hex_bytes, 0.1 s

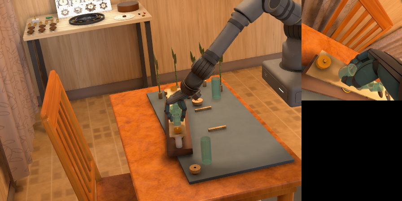R 13 724 1340, 2 100 2, -95 1 31, 22, tips 13 22 105, 18 58 106, 3 55 105. Base. Camera 845, -5 43 90, 99 11 0

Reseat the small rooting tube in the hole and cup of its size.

800800800800800800E7D8007C081A80D83381A7F380D80D800800800
